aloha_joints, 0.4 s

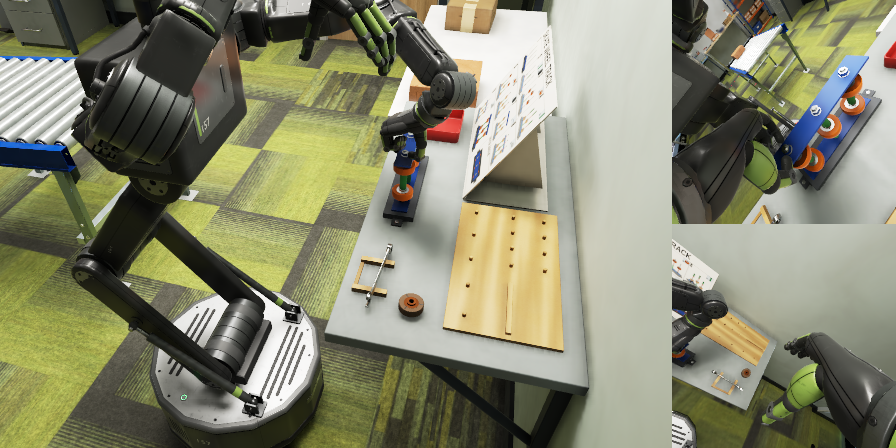R joints 126 37 -70 102 -87 109 -114, 405 -136 1282, 0 0 -100, 100 0 0, 96, tips 15 -12 123, 21 106 124, 4 106 125, -13 107 122, -28 104 102. L joints 97 16 -107 70 120 -111 -150, 454 127 943, -1 0 -100, 92 -39 0, 12, tips 17 -27 106, 18 -64 107, 6 -44 67, -10 -41 58, -22 -40 53. Torso joints 401. Base. Camera 595 -816 1599, -22 71 -67, 96 27 -3
[1.699, 0.276, -1.866, 1.215, 2.099, -1.939, -2.615, 0.13, 0.017, -0.027, 0.106, 0.018, -0.064, 0.107, 0.006, -0.044, 0.067, -0.010, -0.041, 0.058, -0.022, -0.040, 0.053, 2.202, 0.641, -1.225, 1.780, -1.510, 1.903, -1.993, 1.00, 0.015, -0.012, 0.123, 0.021, 0.106, 0.124, 0.004, 0.106, 0.125, -0.013, 0.107, 0.122, -0.028, 0.104, 0.102, 0.401, 0.000, 0.000, 0.000]

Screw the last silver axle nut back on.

[1.709, 0.276, -1.858, 1.212, 2.102, -1.955, -2.611, 0.12, 0.017, -0.028, 0.106, 0.017, -0.065, 0.107, 0.006, -0.044, 0.074, -0.010, -0.041, 0.064, -0.021, -0.039, 0.058, 2.202, 0.641, -1.225, 1.780, -1.510, 1.903, -1.993, 1.00, 0.015, -0.012, 0.123, 0.021, 0.106, 0.124, 0.004, 0.106, 0.125, -0.013, 0.107, 0.122, -0.028, 0.104, 0.102, 0.401, 0.000, 0.000, 0.000]
